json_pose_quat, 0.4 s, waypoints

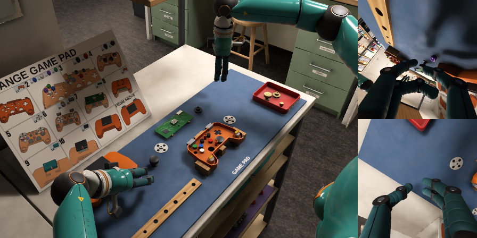R 629 -285 103, 0 0 -100, -61 79 0, 19, tips 0 -19 146, 12 18 147, -12 17 147. L 558 158 56, -3 -83 -56, 87 26 -42, 0, tips 0 19 138, 12 -7 147, -12 21 97. Base. Camera 147 525 720, 47 -58 -66, -78 -63 0
{"right": {"position": [0.629, -0.285, 0.103], "rotation": [0.000, 0.325, -0.946, 0.000], "gripper": 0.019, "thumb": [0.000, -0.019, 0.146], "index": [0.012, 0.018, 0.147], "middle": [-0.012, 0.017, 0.147]}, "left": {"position": [0.558, 0.158, 0.056], "rotation": [0.226, 0.452, 0.760, -0.409], "gripper": 0.000, "thumb": [0.000, 0.019, 0.138], "index": [0.012, -0.007, 0.147], "middle": [-0.012, 0.021, 0.097]}, "base": [0.000, 0.000, 0.000]}

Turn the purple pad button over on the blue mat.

{"right": {"position": [0.629, -0.285, 0.102], "gripper": 0.020}, "left": {"position": [0.565, 0.151, 0.061], "rotation": [0.126, 0.607, 0.726, -0.299], "gripper": 0.001}}
